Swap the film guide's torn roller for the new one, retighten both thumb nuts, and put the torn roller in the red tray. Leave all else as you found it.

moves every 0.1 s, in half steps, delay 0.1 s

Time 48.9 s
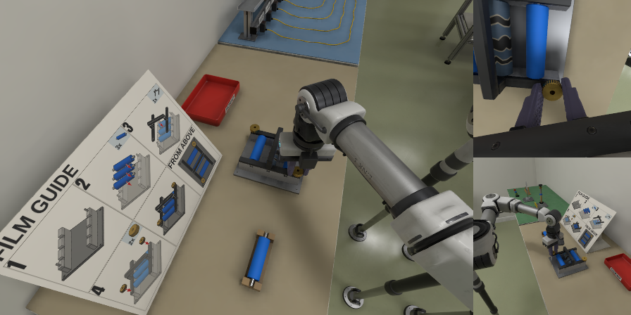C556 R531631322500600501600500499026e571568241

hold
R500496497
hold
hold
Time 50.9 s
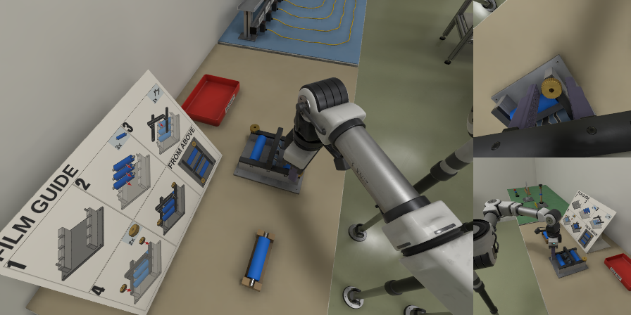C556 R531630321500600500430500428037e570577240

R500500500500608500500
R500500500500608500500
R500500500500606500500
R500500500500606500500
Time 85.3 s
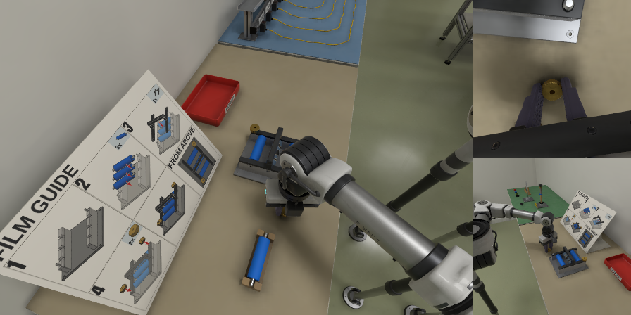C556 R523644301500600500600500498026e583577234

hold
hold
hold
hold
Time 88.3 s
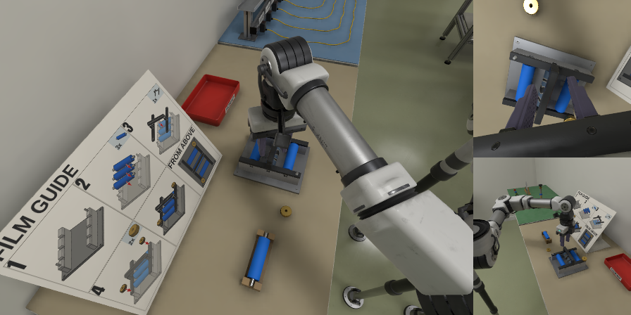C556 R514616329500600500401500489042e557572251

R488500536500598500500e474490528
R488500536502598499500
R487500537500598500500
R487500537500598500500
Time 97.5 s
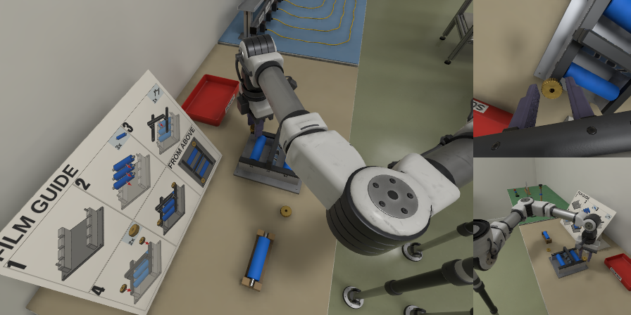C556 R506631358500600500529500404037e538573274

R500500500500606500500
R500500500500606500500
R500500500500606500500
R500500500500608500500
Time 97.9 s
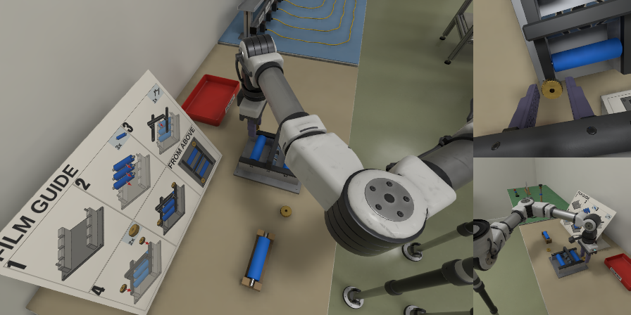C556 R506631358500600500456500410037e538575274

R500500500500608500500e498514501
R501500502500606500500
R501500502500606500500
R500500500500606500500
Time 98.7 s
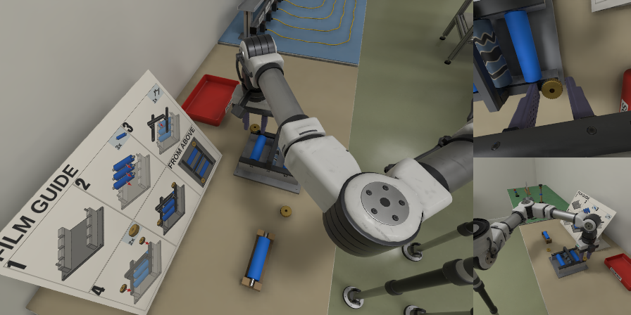C556 R506631358500600500408500538037e538577274

R500500500500606500500
R500500500500606500500
R500498500500606500500
R500500500500606500500
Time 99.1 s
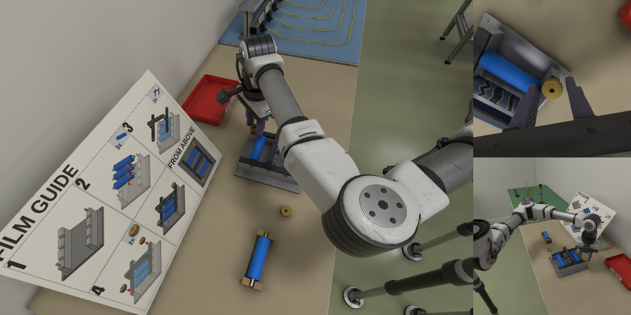C556 R506630358500600500458500591037e538578274

R499500498500606500500
R499500498500606500500
R500500500500606500500
R500500500500606500500e497510505
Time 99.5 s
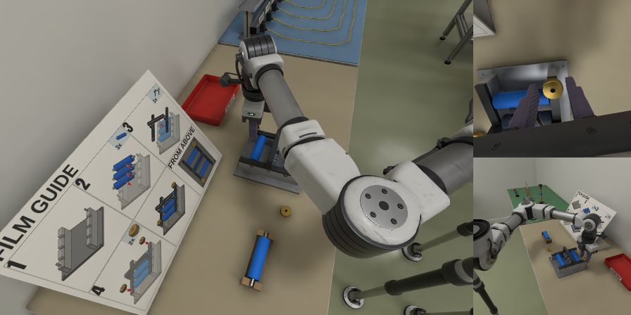C556 R506630358500600500531500595037e538578273

R500500500500596500500
R500500500500576500500
R500500500498548501500
R500500500498522501500
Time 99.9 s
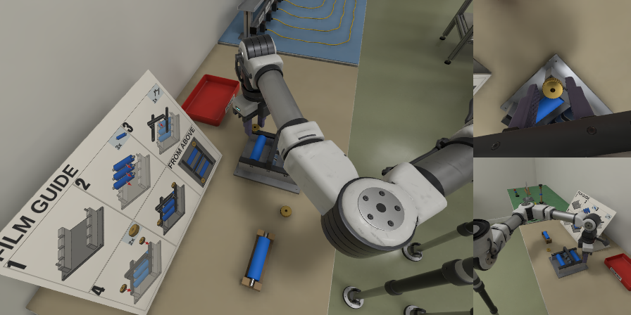C556 R506630358500600500580500560037e538579273

R500500500500506500500
hold
hold
R501500502500500500463
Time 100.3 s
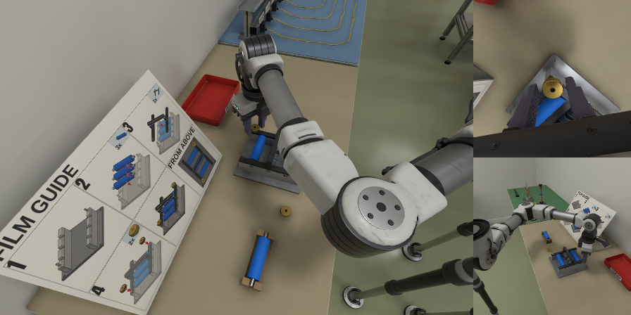C556 R505630358500600500583500556037e538579274

hold
hold
hold
hold
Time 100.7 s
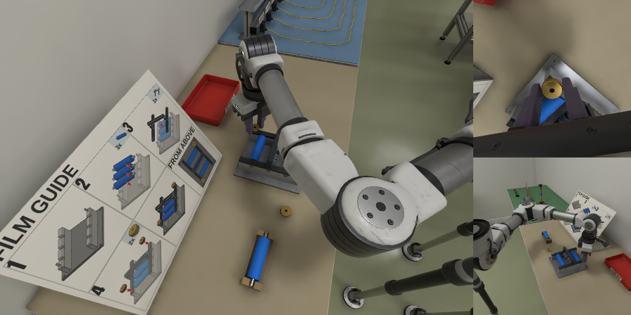C556 R506630358500600500583500556027e537579274

hold
R500500500500488500500
R500502500500468500500
R500500500500442500500
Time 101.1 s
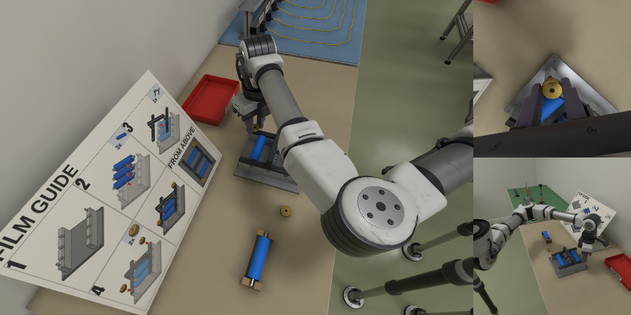C556 R506630358500600500580500560026e537579274

R500500500500418500500
R501500502500400500500
R501500502500394500500
R501500502500394500500e500500500
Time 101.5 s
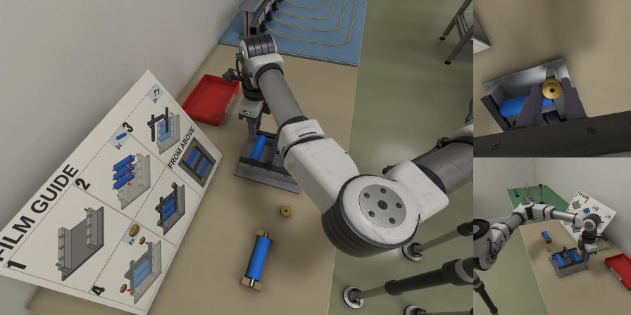C556 R506630358500600500532500595026e537578274

R501500502500394500500
R501500502500394500500
R501500502500394500500
R501500502500394500500e500498500
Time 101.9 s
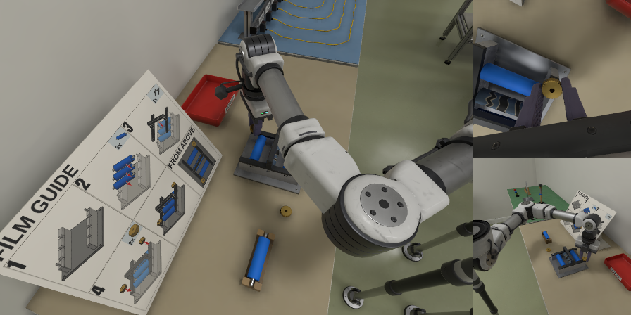C556 R506630358500600500460500591026e538578274

R501500502500394500500
R501500502500394500500
R501500502500394500500e500498500
R501500502500394500500
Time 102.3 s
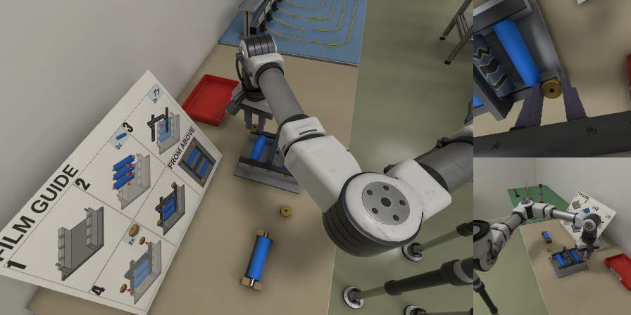C556 R506630358500600500408500540026e538577274

R501500502500394500500
R501500502500394500500
R501500502500392500500e500498500
R501500502500392500500
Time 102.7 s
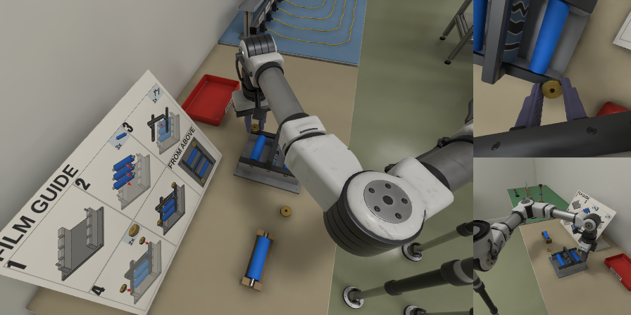C556 R506630358500600500406500467026e538576274

R501500502500394500500
R501500502500394500500
R501500502500394500500e500496500
R501500502500394500500
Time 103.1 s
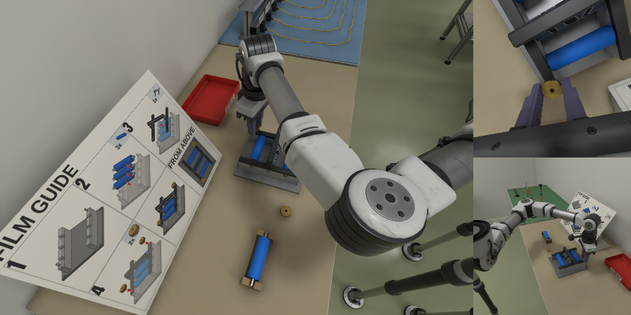C556 R506630358500600500454500411026e538575274

R501500502500394500500
R501500502500394500500
R501500502500394500500e500496500
R501500502500394500500
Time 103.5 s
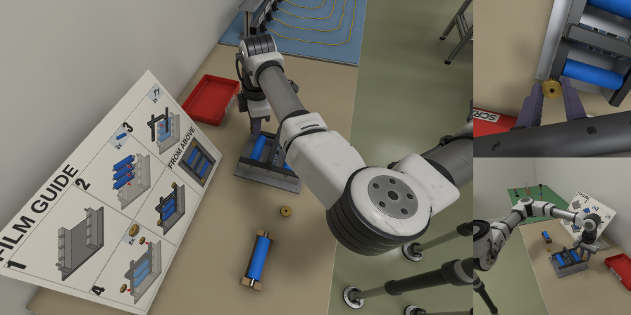C556 R506630358500600500527500404026e538573274

R501500502500394500500
R500500500500394500500
R500500500500394500500e502492499
R500498500500404500500
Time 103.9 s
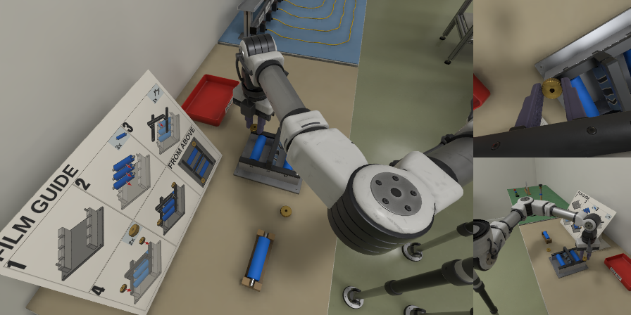C556 R506630358500600500585500447026e538572274

R501498502500424500500
R501498502500452500500
R501498502500478500500
hold
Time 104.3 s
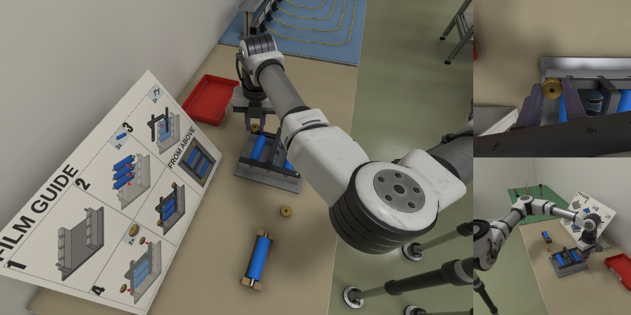C556 R506630358500600500600500492026e538570274

hold
R501498502500500500515
R501498502500500500511
hold
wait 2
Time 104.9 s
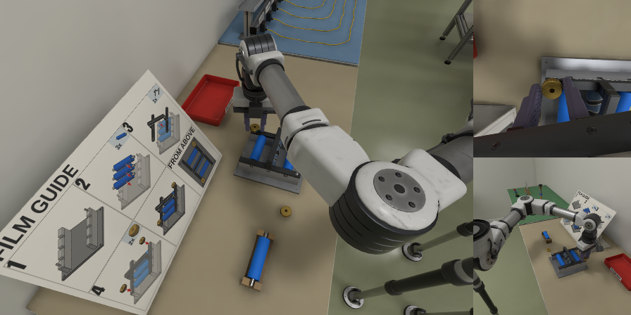C556 R506630358500600500600500493037e538570274

hold
R499500498500504500500
R499502498500522500500
R500502500500544500500
R500502500500572500500e497516503
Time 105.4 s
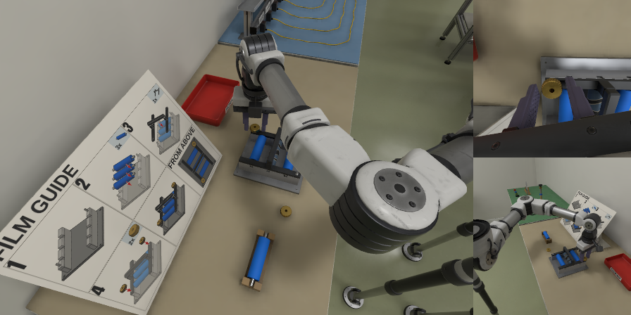C556 R506630358500600500599500487037e538570274

R500500500500592500500
R500500500500604500500
R500500500500606500500
R498500501500606500500
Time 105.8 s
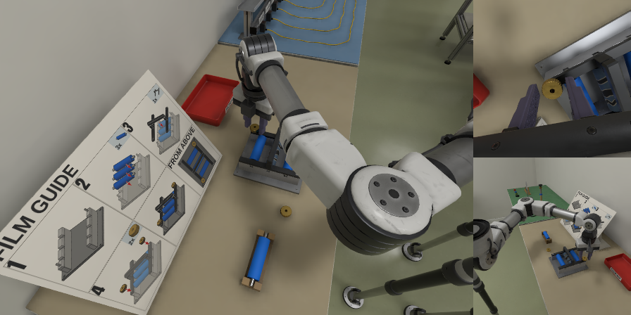C556 R506630358500600500575500434037e538573274

R498500501500606500500
R500500500500606500500
R500500500500606500500
R500500500500606500500e500514497
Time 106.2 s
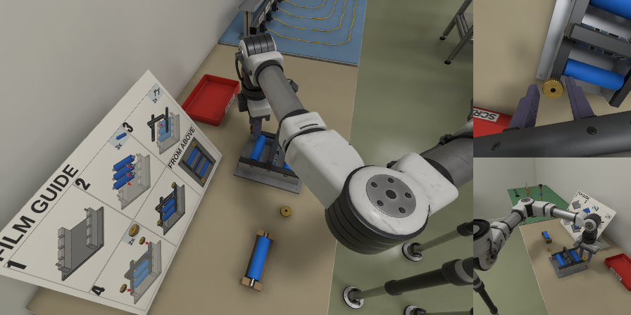C556 R506630358500600500510500401037e538573274

R500500500500606500500
R502500499500606500500
R500500497500606500500
R500500500500606500500
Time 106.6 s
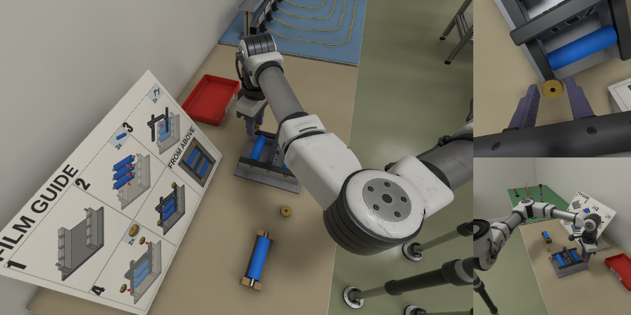C556 R506630358500600500440500420037e537575274

R500500500500606500500
R500500500500606500500
R500500500500606500500
R501502502500608500500e500510500
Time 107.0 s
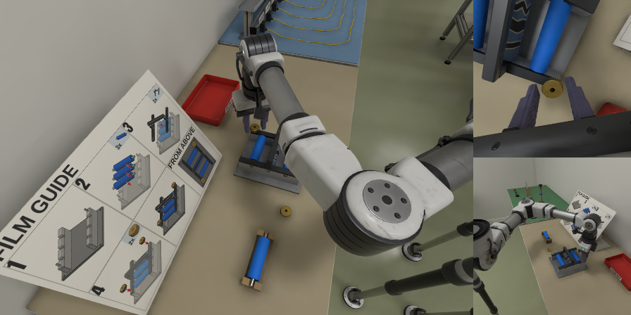C556 R506630358500600500402500482037e538576274

R501502502500608500500
R500500500500606500500
R500498500500606500500
R502500499499606498500
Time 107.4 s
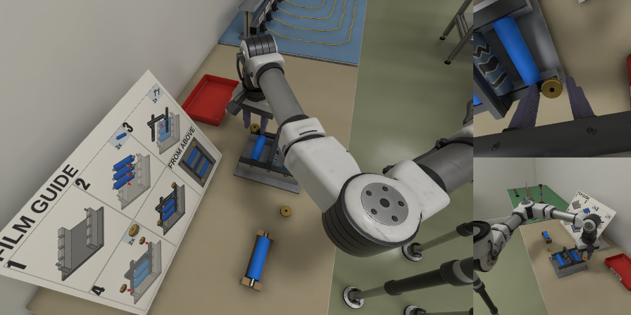C556 R506630358500600500412500547037e538577274

R500502500499606498500
R498500501500606500500
R500500500500606500500
R500500500500606500500
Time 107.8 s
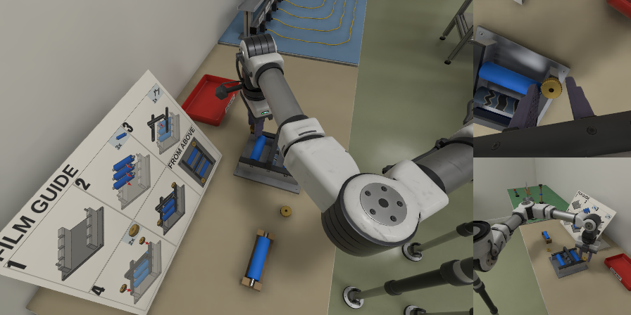C556 R506630358500600500476500597037e537578274

R500500500500606500500
R498500501500606500500
R500500500500604500500
R500502500500586500500
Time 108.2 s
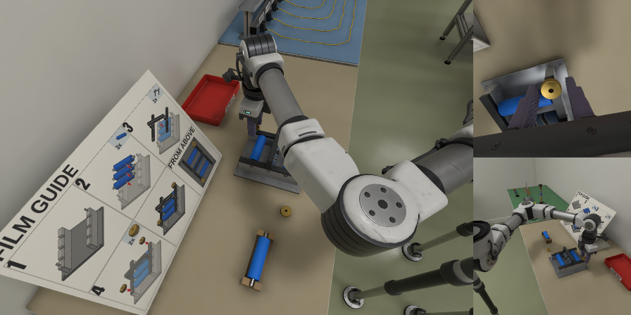C556 R506630358500600500548500588037e537578274

R499502498500562500500
R499500498500534500500
hold
hold
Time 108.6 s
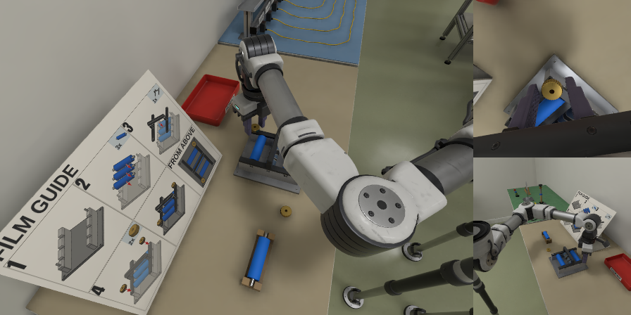C556 R506631358500600500583500556037e537579274

hold
R500500500500500500463
hold
hold
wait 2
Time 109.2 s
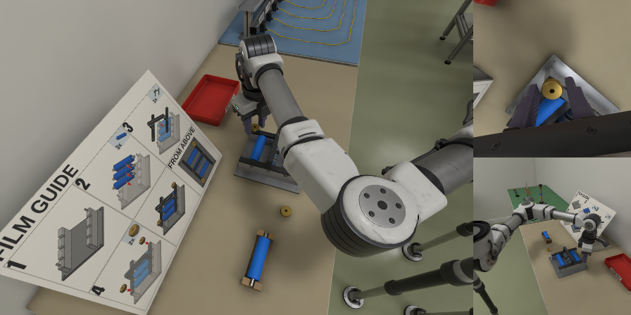C556 R506630358500600500583500556029e537579274

hold
R501500502500488500500
R500500500500468500500
R500500500500442500500
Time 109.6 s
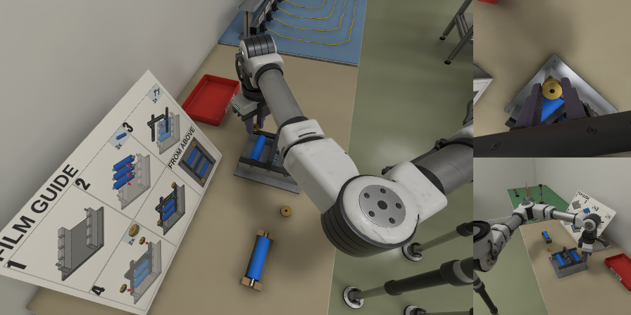C556 R506630358500600500580500560026e537579274

R500500500500418500500
R501500502500400500500
R501500502500394500500
R501500502500394500500
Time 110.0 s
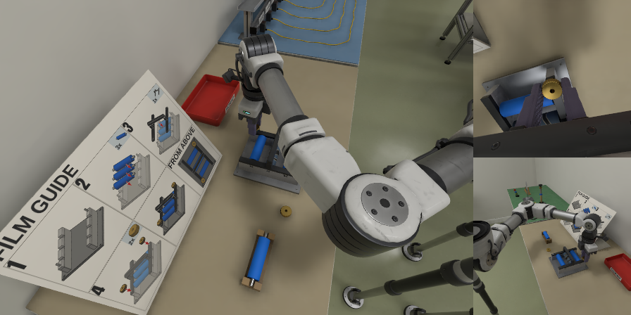C556 R506630358500600500532500595026e538577274

R501498502500394500500
R501498502500394500500e500498500
R500498503500394500500
R500498503500394500500
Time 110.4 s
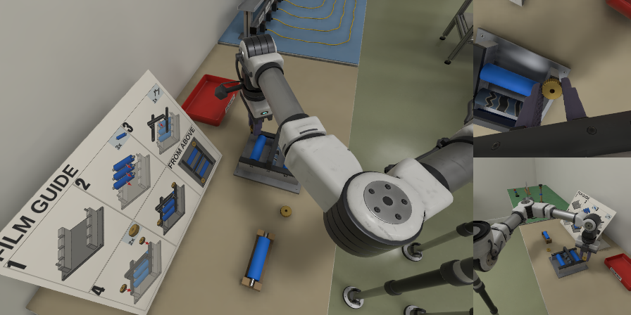C556 R506630358500600500459500591026e538576274

R501498504500394500500
R501498504500394500500
R501498504500394500500
R501498504500394500500
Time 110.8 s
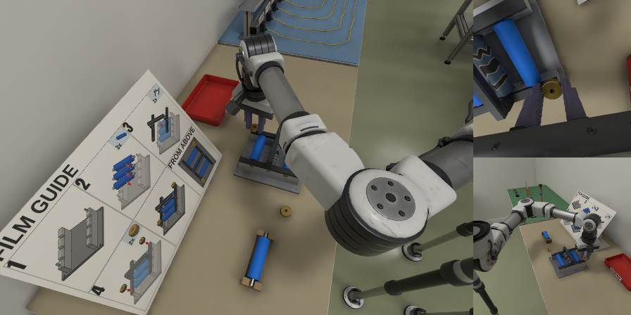C556 R506630358500600500408500539026e538574274

R500500503500394500500e500498500
R500498503503394500500
R500498503503394500500
R498498504500394500500
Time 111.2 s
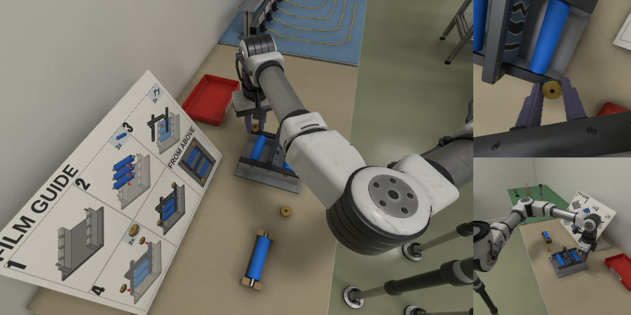C556 R506630358500600500406500466026e538573274

R498498504500394500500
R498500504501394502500
R500500503501392502500
R500500503501392502500e502492499
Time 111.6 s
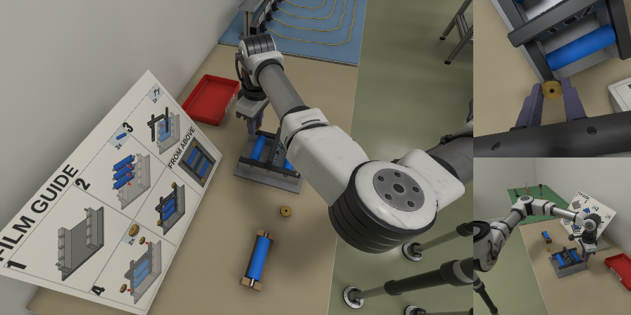C556 R506630358500600500454500411026e538571274

R500500503500394500500
R500498503500394500500
R500498503500394500500
R500498503500394500500
